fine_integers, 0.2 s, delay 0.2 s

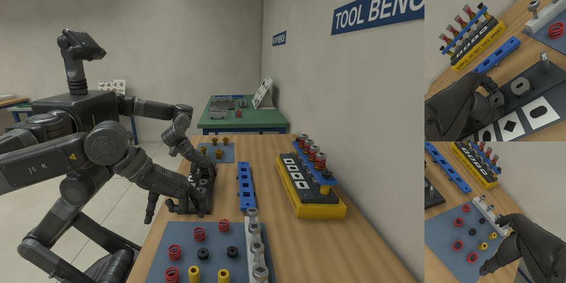R 457 -423 1022, 0 0 -100, 96 30 0, 96, tips 15 -12 123, 23 106 124, 6 106 125, -10 40 66, -21 39 60. L 470 -37 883, 1 1 -100, -100 -2 -1, 32, tips 14 -23 124, 24 -70 126, 6 -70 126, -10 -43 56, -22 -42 51. Base. Camera 591 -853 1359, -9 93 -35, 100 8 -4
45695,-42321,102209,18646,25276,-19,9600,1506,-1226,12300,2329,10555,12429,591,10616,12531,-972,4008,6614,-2149,3866,5980,47041,-3684,88274,-22300,21922,47,3218,1389,-2275,12417,2411,-6983,12559,631,-7003,12577,-1019,-4278,5584,-2190,-4152,5108,0,0,0

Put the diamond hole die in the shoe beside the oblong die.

45715,-42322,102211,18651,25282,-17,9600,1493,-1193,12310,2311,10564,12424,595,10617,12530,-978,3985,6671,-2131,3858,5976,46990,-3663,87979,-22296,21923,88,5102,1488,-1427,12407,2359,-7971,12503,632,-7899,12519,-1011,-4063,6159,-2156,-3993,5590,9,-22,-2
